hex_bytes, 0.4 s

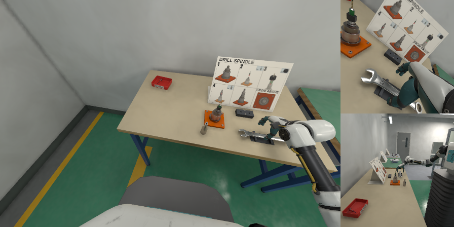R 488 555 332, -3 100 5, 18 -4 98, 73, tips 15 5 125, 23 93 125, 6 93 125, -10 40 66, -22 39 60. Base. Camera 628, 0 78 63, 100 1 0

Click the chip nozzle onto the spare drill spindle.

C0C7978067FAA978A263A80085F8027FF7CB80480C7EB8018008007F180A8007F3800800800
